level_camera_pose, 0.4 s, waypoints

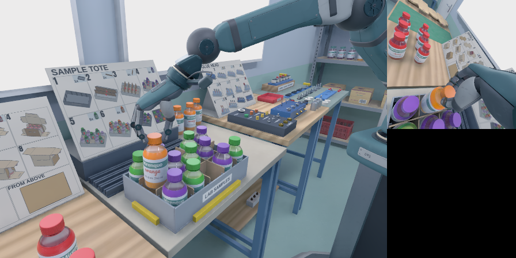R -88 231 521, 0 100 0, -99 0 -14, 28, tips 16 25 124, 22 68 126, 4 68 125. Base. Camera 412, 1 37 93, 100 -3 0
R478558380500600500401500486028t500500500i500500500m500500500 B500500500

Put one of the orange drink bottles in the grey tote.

R478560380500600500401500486013t502522494i499485496m500493498
